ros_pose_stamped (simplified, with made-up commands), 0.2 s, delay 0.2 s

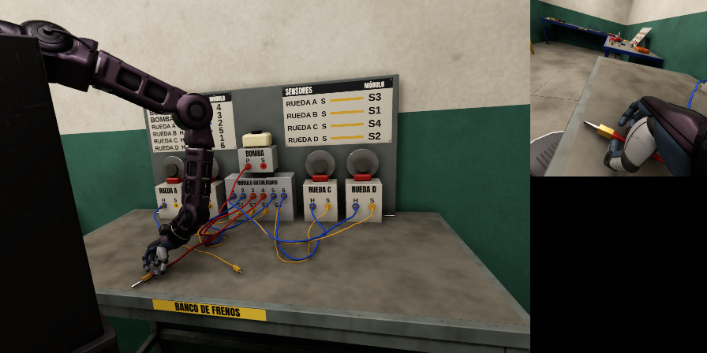R 56 -286 12, -8 44 -90, 98 17 0, 14, tips 14 21 91, 14 58 92, 5 36 62, -8 34 55, -17 33 50. Base. Camera -701 -34 423, 72 -66 -22, -68 -73 -7
pose: {position: {x: 0.0557, y: -0.2856, z: 0.0124}, orientation: {x: -0.626, y: -0.746, z: -0.147, w: 0.175}}
gripper: {position: 0.0137}
thumb: {thumb_x: 0.0142, thumb_y: 0.0209, thumb_z: 0.0905}
index: {index_x: 0.0143, index_y: 0.0580, index_z: 0.0921}
middle: {middle_x: 0.0048, middle_y: 0.0363, middle_z: 0.0620}
ring: {ring_x: -0.0082, ring_y: 0.0342, ring_z: 0.0551}
little: {little_x: -0.0174, little_y: 0.0329, little_z: 0.0500}
base: {forward: 0.0000, left: 0.0000, turn_left: 0.000}

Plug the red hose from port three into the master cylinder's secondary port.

pose: {position: {x: 0.0560, y: -0.2850, z: 0.0022}, orientation: {x: -0.625, y: -0.746, z: -0.146, w: 0.176}}
gripper: {position: 0.0138}
thumb: {thumb_x: 0.0142, thumb_y: 0.0208, thumb_z: 0.0906}
index: {index_x: 0.0139, index_y: 0.0586, index_z: 0.0920}
middle: {middle_x: 0.0048, middle_y: 0.0363, middle_z: 0.0621}
ring: {ring_x: -0.0082, ring_y: 0.0341, ring_z: 0.0547}
little: {little_x: -0.0172, little_y: 0.0329, little_z: 0.0502}
